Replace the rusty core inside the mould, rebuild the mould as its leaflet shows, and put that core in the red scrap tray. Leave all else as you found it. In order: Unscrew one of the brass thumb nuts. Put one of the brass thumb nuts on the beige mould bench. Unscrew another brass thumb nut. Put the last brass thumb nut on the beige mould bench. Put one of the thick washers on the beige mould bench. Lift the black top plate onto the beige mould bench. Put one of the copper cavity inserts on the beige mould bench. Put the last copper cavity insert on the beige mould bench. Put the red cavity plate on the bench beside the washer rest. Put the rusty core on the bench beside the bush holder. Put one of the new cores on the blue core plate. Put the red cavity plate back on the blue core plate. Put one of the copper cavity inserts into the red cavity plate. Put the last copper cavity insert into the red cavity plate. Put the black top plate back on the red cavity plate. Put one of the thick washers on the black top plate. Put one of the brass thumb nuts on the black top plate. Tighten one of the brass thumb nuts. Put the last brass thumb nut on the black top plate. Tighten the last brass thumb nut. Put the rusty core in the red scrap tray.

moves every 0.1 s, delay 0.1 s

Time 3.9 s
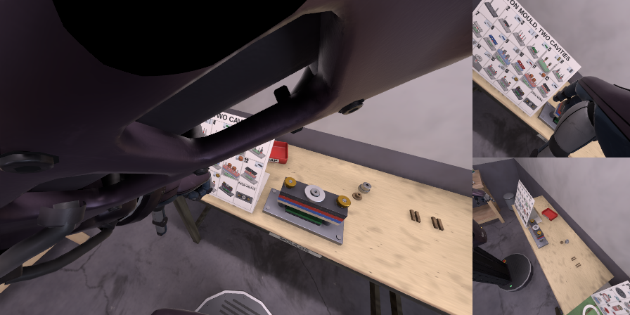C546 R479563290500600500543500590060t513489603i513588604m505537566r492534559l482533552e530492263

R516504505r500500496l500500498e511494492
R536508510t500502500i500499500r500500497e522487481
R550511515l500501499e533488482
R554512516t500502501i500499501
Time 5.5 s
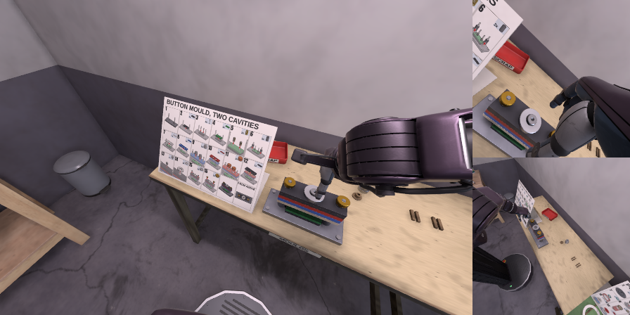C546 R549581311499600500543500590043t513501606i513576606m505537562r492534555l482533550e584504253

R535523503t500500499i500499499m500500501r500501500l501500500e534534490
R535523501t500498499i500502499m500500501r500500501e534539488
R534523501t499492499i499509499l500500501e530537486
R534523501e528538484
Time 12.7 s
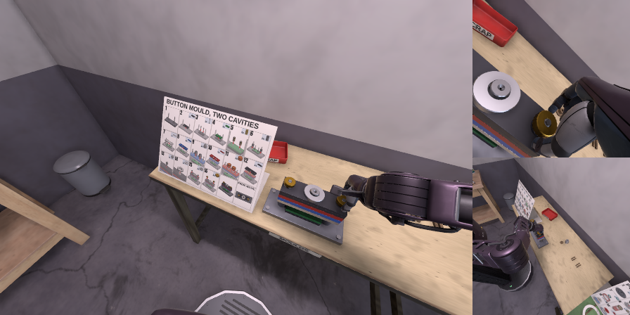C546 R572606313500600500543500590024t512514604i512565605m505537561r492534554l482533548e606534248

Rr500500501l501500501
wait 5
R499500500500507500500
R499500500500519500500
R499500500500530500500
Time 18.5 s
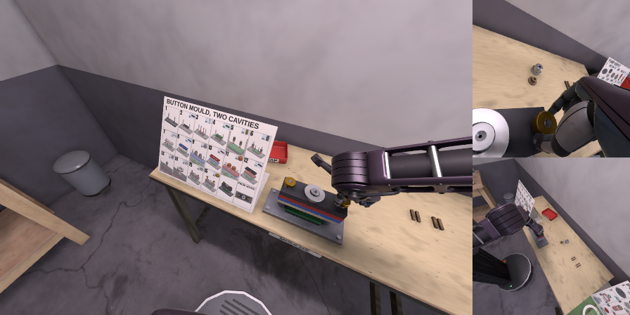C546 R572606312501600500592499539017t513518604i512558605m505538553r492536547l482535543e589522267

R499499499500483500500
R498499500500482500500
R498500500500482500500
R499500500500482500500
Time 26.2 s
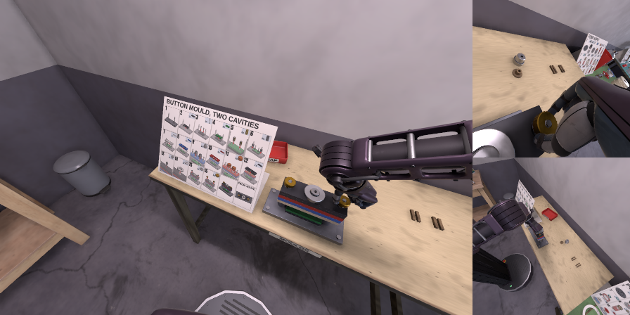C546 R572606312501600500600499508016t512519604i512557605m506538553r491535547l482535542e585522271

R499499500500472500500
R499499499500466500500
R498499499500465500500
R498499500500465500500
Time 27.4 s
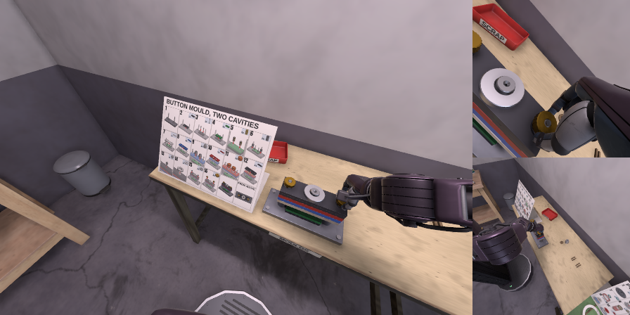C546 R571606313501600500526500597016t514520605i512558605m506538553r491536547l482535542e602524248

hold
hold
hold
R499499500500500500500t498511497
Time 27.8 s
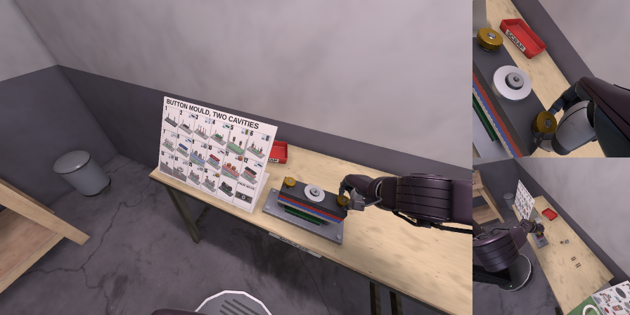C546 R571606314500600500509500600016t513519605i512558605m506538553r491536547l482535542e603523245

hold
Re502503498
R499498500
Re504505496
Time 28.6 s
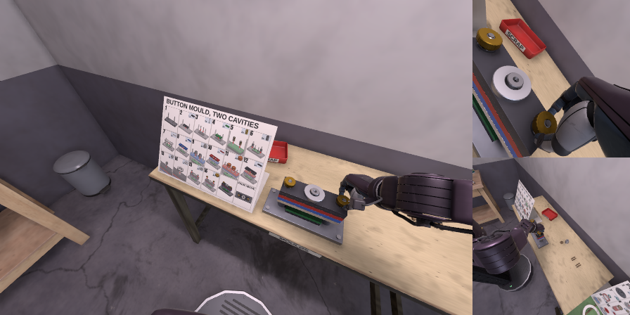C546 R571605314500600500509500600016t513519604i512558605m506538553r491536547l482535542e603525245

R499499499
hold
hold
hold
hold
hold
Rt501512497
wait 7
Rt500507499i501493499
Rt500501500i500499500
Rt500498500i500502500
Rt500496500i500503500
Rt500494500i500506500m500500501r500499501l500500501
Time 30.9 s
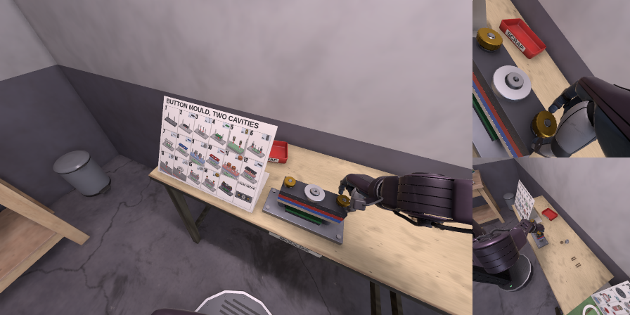C546 R571605314500600500509500600026t513513604i512565606m506537558r491535550l481533546e603524245

Rm500499504l501500501
Rr500499504
Rr500500502l500500501
Rr500500501l500500501
Rl500500501
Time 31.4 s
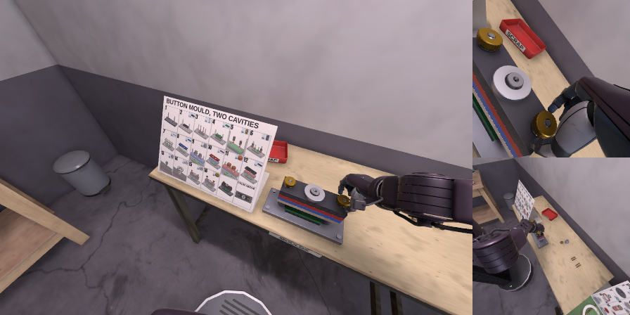C546 R571605314500600500509500600025t512513604i513565606m506536562r492534555l482533548e603524245

Rl500500501
Rl500500501
Rl500500501
hold
Rl501500501
hold
R499500500500501500500
R499500500500510500500
R499500500500522500500
R498500500500531500500
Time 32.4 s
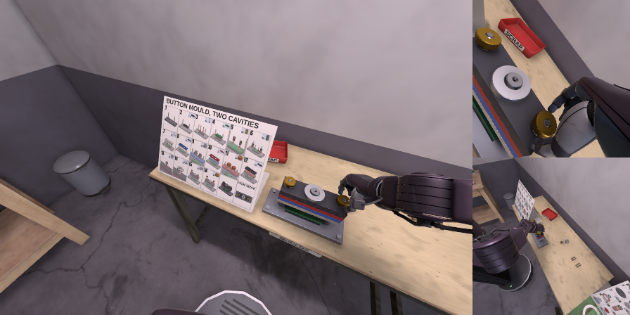C546 R571605314500600500513500599025t512513604i513565606m506536562r492534555l482533550e603524245

R498499500500534500500
R498500500500534499500
R499500500500535499500
R499500500500535499500
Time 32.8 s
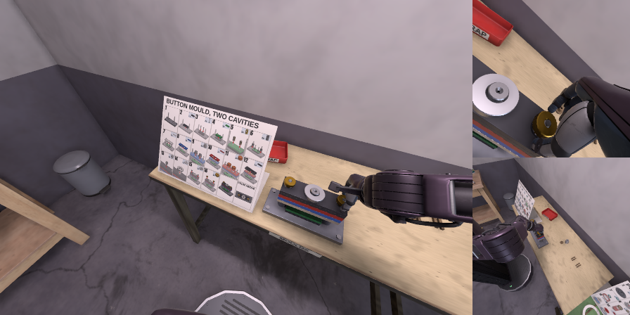C546 R572605313500600500553500585025t512513604i513565606m506536562r492534555l482533550e600525253

R499499500500535500500
R498499500500535500500
R498500500500526500500
R498500499
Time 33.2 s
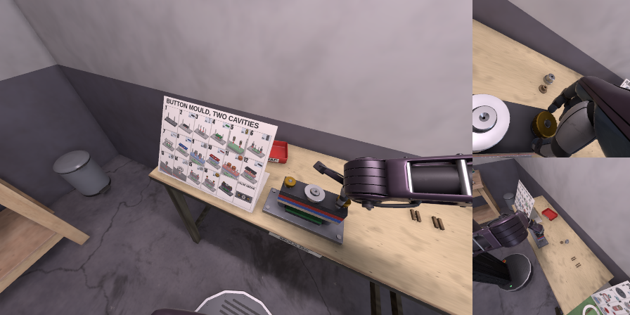C546 R572605313500600500585500552025t512513604i513565606m506536562r492534555l482533550e594525262

R499499499500503499500
hold
R499500500
R499500500
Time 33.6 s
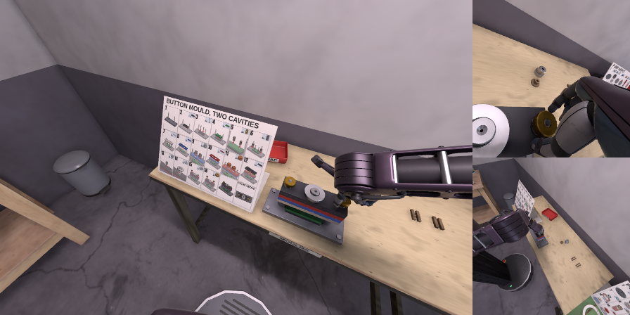C546 R572605312500600500591500542025t512513604i513565606m506536562r492534555l482533550e593525265

hold
hold
Rt500505500i500495500
hold
Rt500505500i500494500
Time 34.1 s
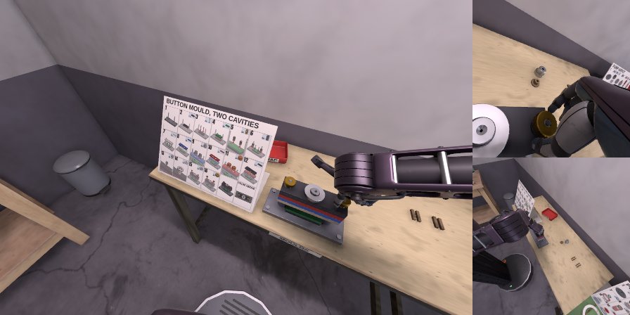C546 R572605312500600500591499542024t512514605i513564606m506536562r492534555l482533550e593526265

Rt500504500i500494500
Rt500504500i500494500
Rt500502500i500496499
Rt501506499i501492498m500500499r500500499l500500499
Rt501511497i502488496m500500497r500500497l500500498
Rt501512497i502487496
Rm500500497l500500498
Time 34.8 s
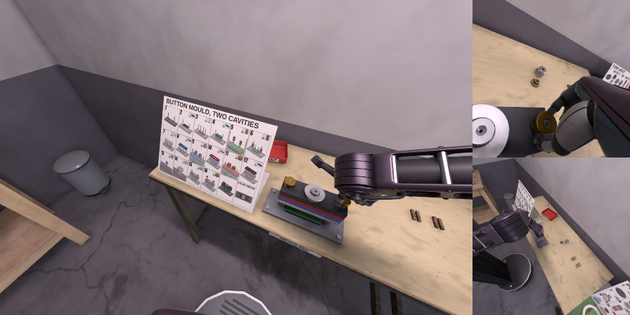C546 R572605312500600500591500542016t513519604i513558605m506536560r492534553l482533548e593525265

Ri501488497m500500497r500500498l501500498
Rr500500498
Rm500500497r500500498l500500498
hold
Rm500500497r500500498l500500498
hold
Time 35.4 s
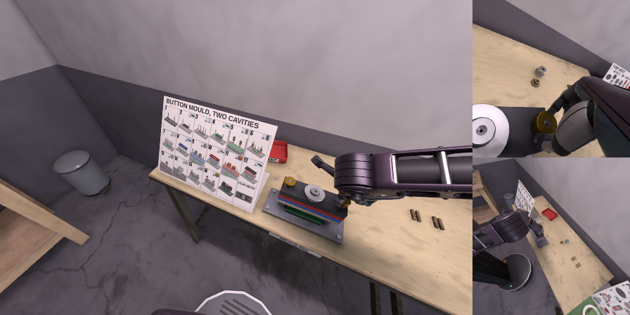C546 R572605312500600500591500542016t513519604i513558605m506537555r492534550l482533545e593526265

hold
Rm500501499r500501498l500501499
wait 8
R499499500500497500500
R499499500500485500500
R499499500500473500500
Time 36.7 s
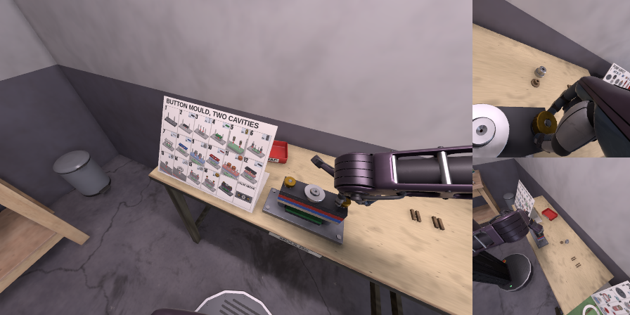C546 R572605312500600500590500543016t513519604i513558605m506537553r492534548l482534543e593526265

R499499500500466500500
R498499500500465500500
R498499499500465500500
R498499499500465500500
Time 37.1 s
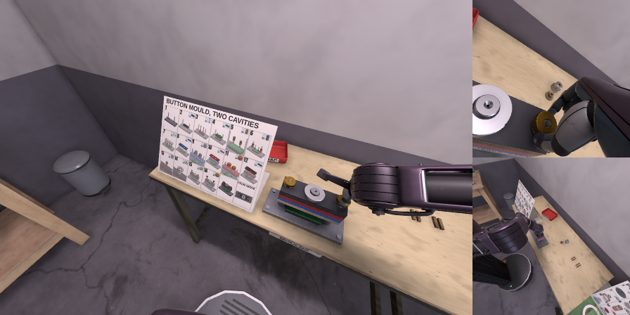C546 R572605313500600500567500575016t513519604i512558605m506537553r492534548l482534543e599526257

R498499499500465500500
R498499499500465500500
R499499500500469500500
R499499500500480500500
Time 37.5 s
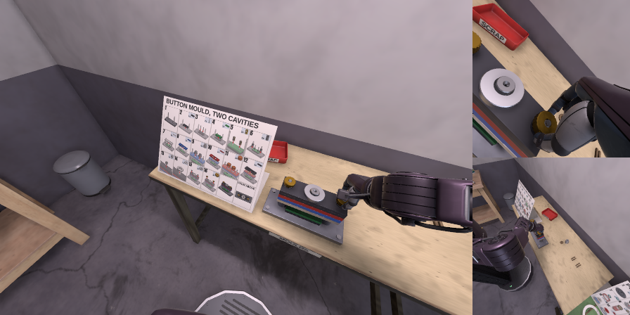C546 R571605313501600500526500596016t513519604i512558605m506537553r492534548l482534543e604528246

hold
hold
Rt498511498r500501499l500501499
hold
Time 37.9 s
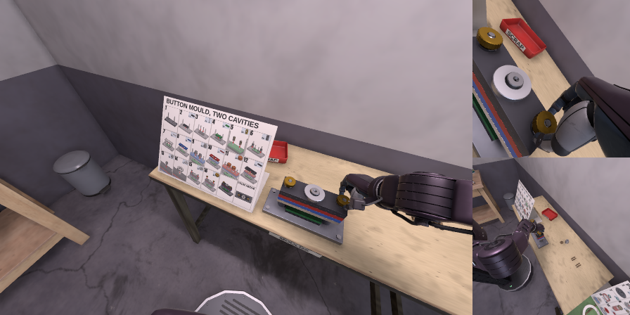C546 R571605314501600500509500600016t514519604i512558605m506537553r492534548l482534543e605528243

hold
hold
R499498500e502504497
hold
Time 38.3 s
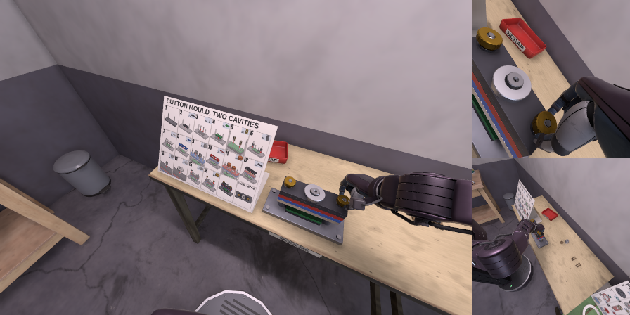C546 R571605314500600500509500600016t513519605i512558605m506537553r492535547l482535542e605528243

hold
R499500500
hold
hold
R499499499
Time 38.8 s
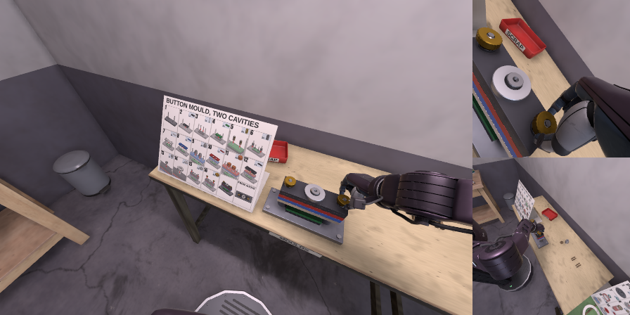C546 R571605314500600500509500600016t513519605i512558605m506537553r492535547l482535542e606529243

hold
hold
hold
hold
hold
Rt501511497r499501500
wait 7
Rt500506499i501493499
Rt500501500i500499500
Rt500498500i500502500
Rt500496500i500504500
Rt500494500i500506500m500500502r500500501l500500501
R499500500t500496500m500500505r500499504l500499503
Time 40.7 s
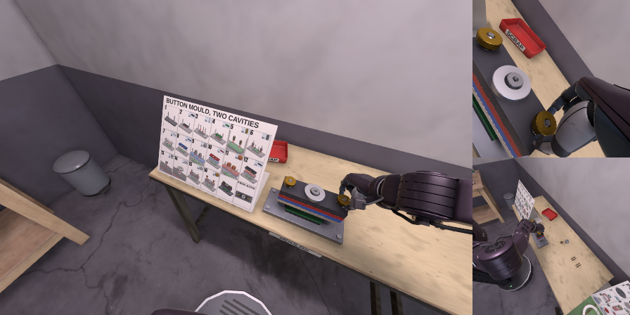C546 R571604314500600500509500600021t513516604i512561606m506537553r491536547l482535542e606529243

Rr501497504l501498505
Rt499500500m499500505r500499505l500499503
Rm499499504r500500503l501498503
Rm500499504r500500503l501499502
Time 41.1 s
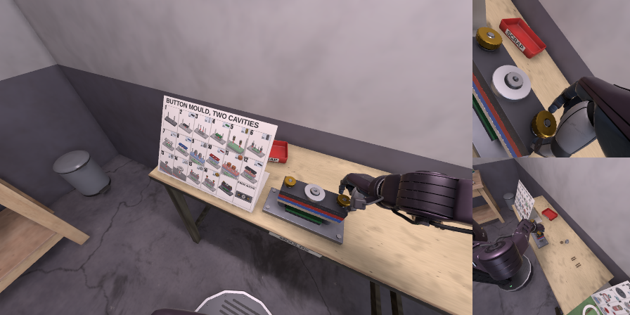C546 R571605314500600500509500600026t513513604i512565606m505537559r492534552l482534547e606529243

Rl501499502
Rr500500502
Rl500500501
Rr500500501
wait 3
R498500500500506500500
R498500500500518500500
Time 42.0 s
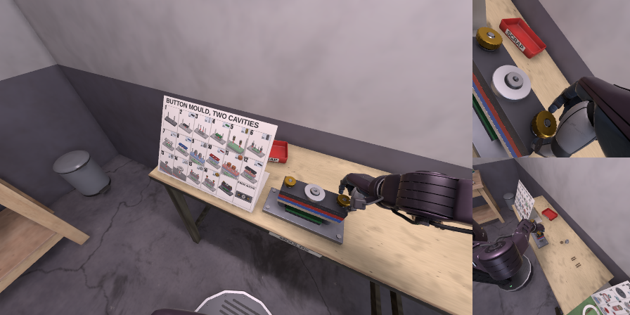C546 R571605314500600500509500600025t512513604i512565606m505536562r492534555l482532550e606529243

R498500500500529500500
R499499500500534499500
R498499500500535499500
R498499500500535500500
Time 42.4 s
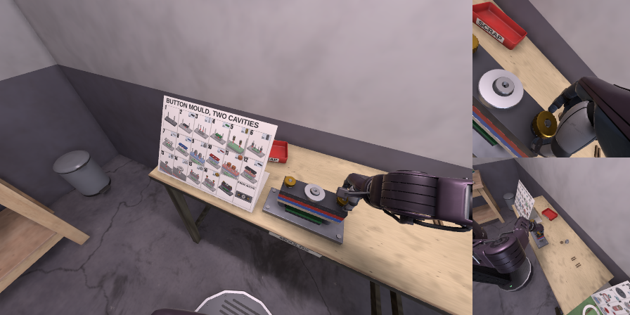C546 R572605313500600500539500592025t512513604i512565606m505536562r492534555l482532550e604530248

R498500500500535500500
R499500500500535500500
R498500500500535499500
R498499500500529499500
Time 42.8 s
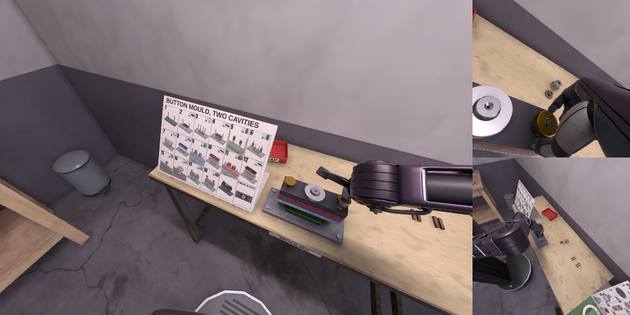C546 R572605313500600499577501564025t512513604i512565606m505536562r492534555l482532550e599529259

R499499500500517499500
hold
hold
hold
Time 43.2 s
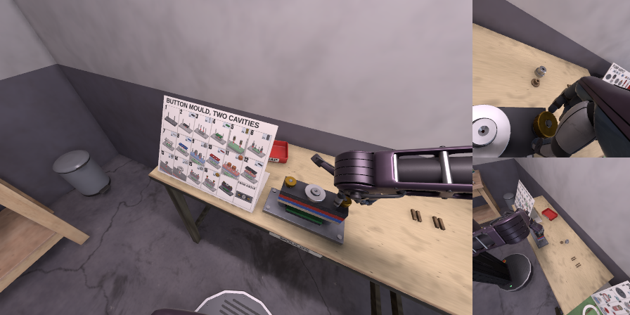C546 R572605313500600500591500542025t512513604i512565606m505536562r492534555l482532550e594527264

hold
R498500500
hold
hold
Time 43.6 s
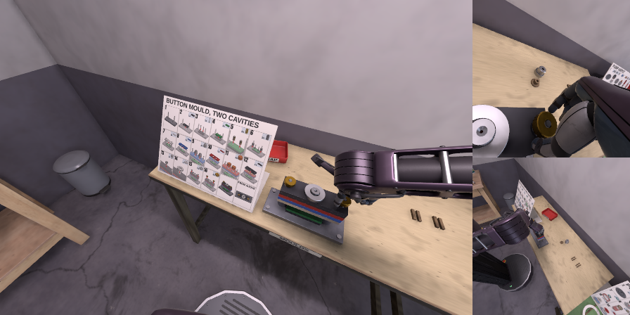C546 R572605313500600500591500542025t512513604i512565606m505536562r492534555l482532550e594527265

hold
Rt500505500i500494500
hold
Rt500505500i500494500
Rt500504500i500493500
Rt500504500i500498500
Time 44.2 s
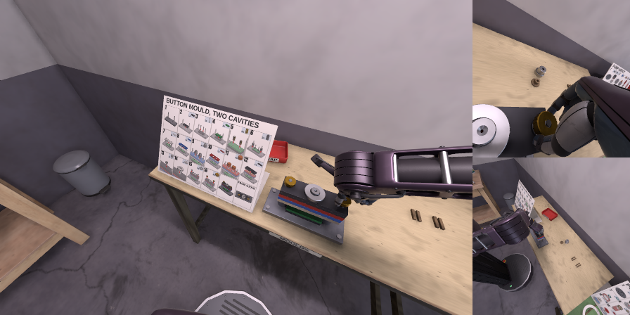C546 R572605313500600500591500542018t512518604i512560606m505536562r492534555l482532550e594527265

Rt501502500i501495499
Rt501507498i502491497m500500499r500500498l500501499
Rt501511497i502486496m500500497l500500498
Rt501512497r500500497l501500498
Rm500500497l501500498
Rm500500497r500500498l501500498
Rr500500498l500500498
Rm500500497r500500498l500500498
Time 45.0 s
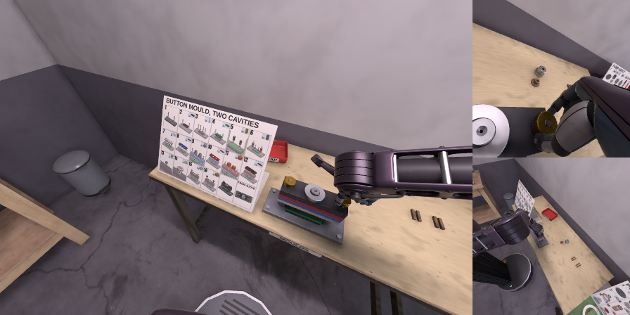C546 R572605313500600500591500542016t513519604i513558605m506536557r492534552l483533546e593527265

hold
Rm500500497r500500498l500501498
hold
hold
Rm500501499r500501499l500501499
hold
hold
Rr500501499l500501500
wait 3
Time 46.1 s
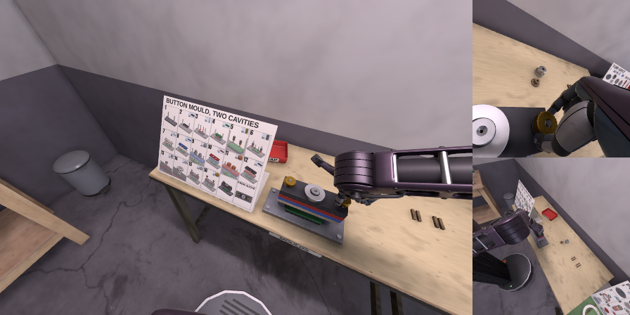C546 R572605313500600500591500542016t513519604i513558605m506537553r492535548l482535543e593527265

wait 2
R498499500500494500500
R498499500500482500500
R499499499500471500500
R499499499500466500500
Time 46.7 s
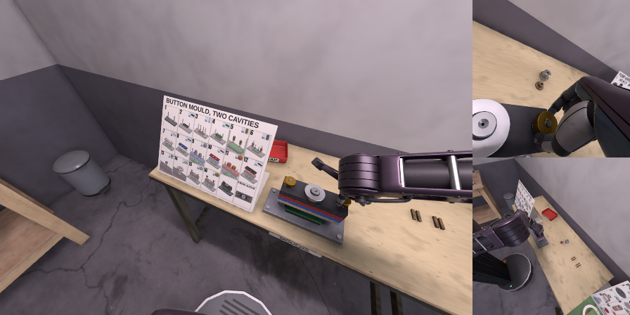C546 R572605313500600499584500555016t513519604i513558605m506537553r492535548l482535543e595527263

R499499499500465500500
R498499500500465500500
R498499500500465500500
R498499499500465500500
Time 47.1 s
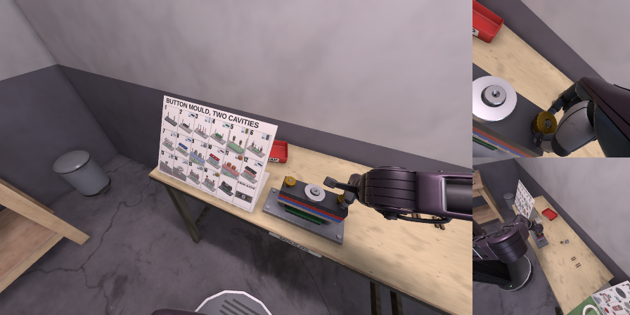C546 R572605313501600499551500586016t514519604i513558605m506537553r492535548l482535543e602528253

R498499499500465500500
R499499500500471500500
R499499500500483500500
Rt499511498r499501499
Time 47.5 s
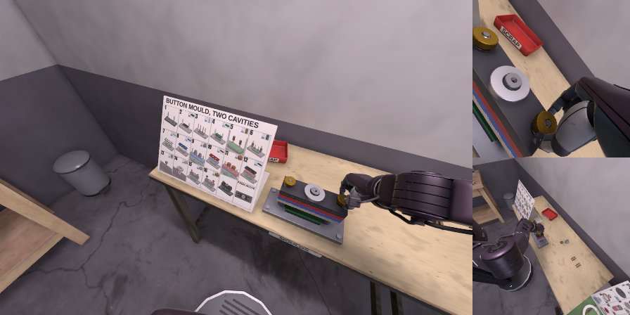C546 R571605314501600500511500599016t514519604i513558605m506537553r492535548l482535543e606530244

hold
hold
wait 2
Re502504498
R499498500
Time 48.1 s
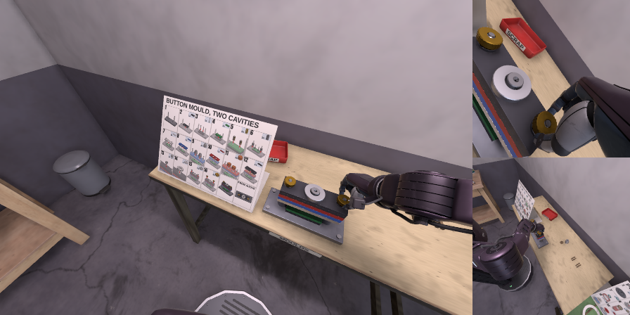C546 R571605314501600500509500600016t513519604i513557605m506537553r491536547l482535543e606530243

Re503505497
hold
R499499500
hold
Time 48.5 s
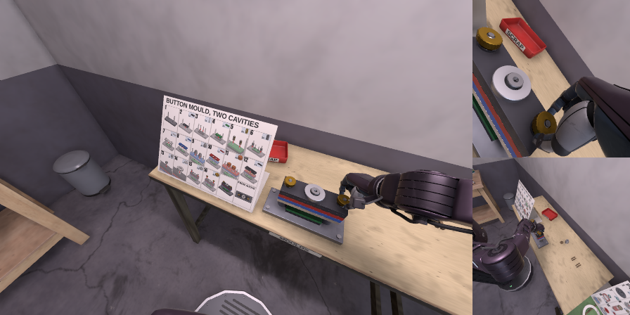C546 R571605314501600499509500600016t513519604i513557605m506537553r491536547l482535543e607531242

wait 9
R499500500
hold
hold
hold
hold
hold
Rt500508498i501491498
Rt500502500i500498500
Rt500499500i500501500
Rt500497500i500503500
Rt500495500i500506500r500500501
Rt499495500i500507500m500499504l500500502
Rt499498500i500504500m500499506r500498505l500498504
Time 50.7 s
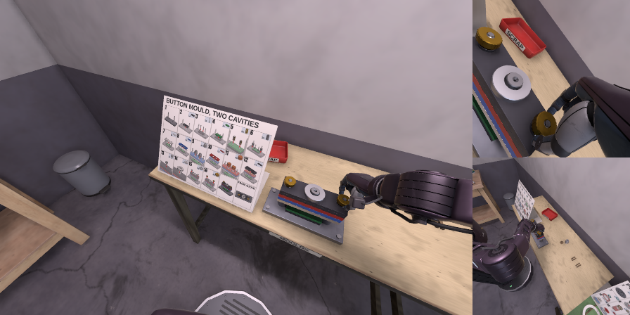C546 R571605314501600500509500600022t513515605i513561605m506537553r491536547l482535543e607532242

Rm500499506r500499503l500499503
Rt500501500m500500505r500499505l501499504
Rr500499504l501499503
Rm500501502
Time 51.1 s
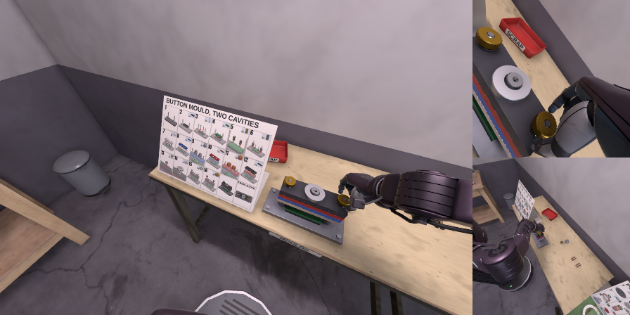C546 R571605314501600500509500600025t513513605i513565605m506536560r491535552l482534547e607532242

Rl500500501
Rr500500501l500500501
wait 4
R499500500500503500500
R498500500500514500500
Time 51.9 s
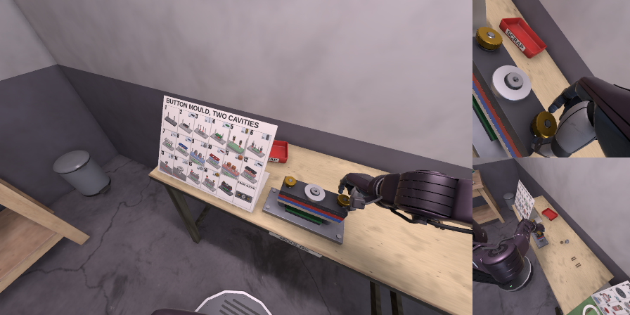C546 R571605314501600500509500600025t513513605i513565605m506537562r491534555l482533550e607532242

R498500499500526500500
R498499499500534500500
R499499500500535499500
R498500500500535499500
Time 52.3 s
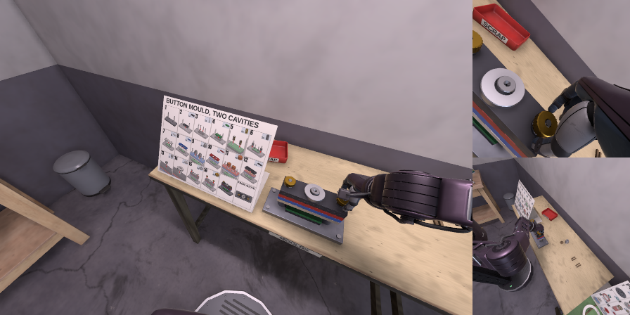C546 R572605314500600499536500593025t513513605i513565605m506537562r491534555l482533550e606532247

R498500500500535499500
R498500500500535500500
R499499500500534500500
R499500500500531500500
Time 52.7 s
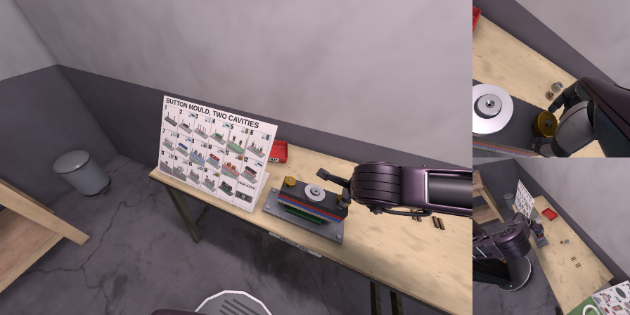C546 R572605313500600499574500567025t513513605i513565605m506537562r491534555l482533550e600532258

R499499500500521499500
R499499500500510499500
hold
hold
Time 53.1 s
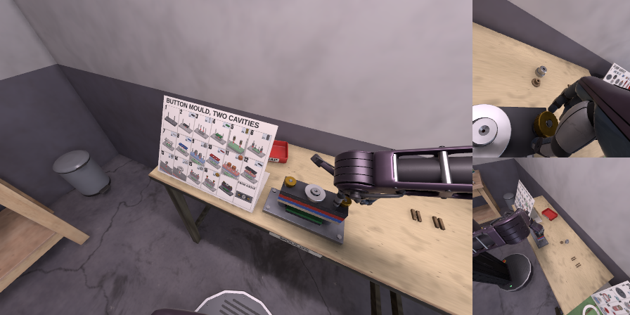C546 R572605313500600499591500542025t513513605i513565605m506537562r491534555l482533550e594527265

hold
R498499500
hold
hold
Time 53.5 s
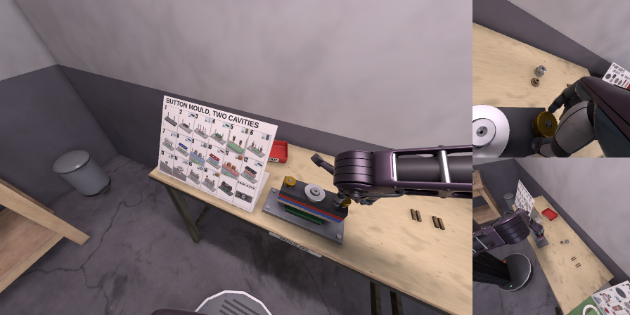C546 R572605313500600499591500542025t513513605i513565605m506537562r491534555l482533550e593527265

hold
Rt500505500i500495500
hold
Rt500505500i500494500
Rt500505500i500494500
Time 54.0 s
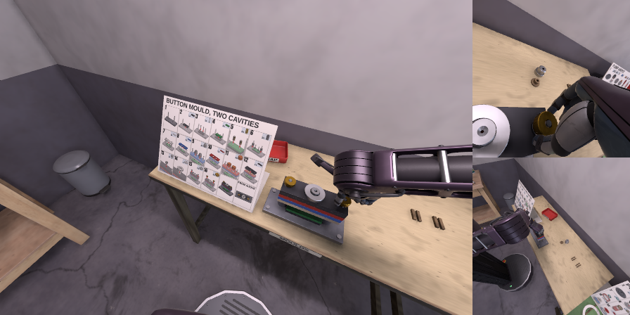C546 R572605313500600499591500542019t513517605i513561606m506537562r491534555l482533550e593527265

Rt500505500i500494500
Rt500503499i501496499
Rt500507498i501492498m500500499r500500498l500500499
Rt501512497i502487496m500500497l500500498
Rr500500497l501500498
Rt501513497m500500497l501500498
Ri502487497m500500497r500500498l501500498
Rr500500498l500500498
Rm500500497r500500498l500500498
